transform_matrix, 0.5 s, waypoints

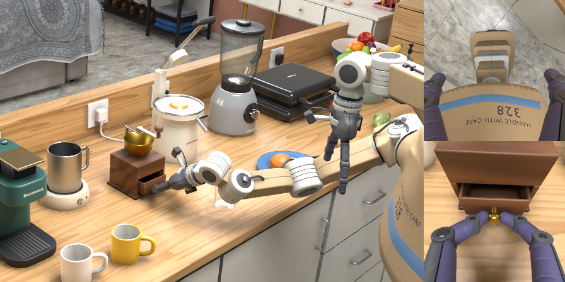R 650 -396 34, 57 -57 -60, -71 -71 0, 12, tips 0 -15 146, 0 14 146. L 282 -30 309, 0 0 -100, 0 -100 0, 126, tips 0 75 146, 0 -74 147. Camera 702 1307 1009, -10 -90 -43, -99 6 10
right matrix: 0.424 -0.705 0.568 0.650 -0.422 -0.709 -0.565 -0.396 0.801 0.000 -0.598 0.034; gripper: 0.012; thumb: 0.000 -0.015 0.146; index: 0.000 0.014 0.146
left matrix: 1.000 0.000 -0.003 0.282 0.000 -1.000 0.003 -0.030 -0.003 -0.003 -1.000 0.309; gripper: 0.126; thumb: 0.000 0.075 0.146; index: 0.000 -0.074 0.147

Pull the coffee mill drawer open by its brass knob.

right matrix: 0.424 -0.707 0.566 0.618 -0.422 -0.707 -0.567 -0.364 0.801 0.002 -0.598 0.035; gripper: 0.000; thumb: 0.000 0.000 0.140; index: 0.000 -0.004 0.138
left matrix: 1.000 0.000 -0.001 0.282 0.000 -1.000 0.002 -0.030 -0.001 -0.002 -1.000 0.309
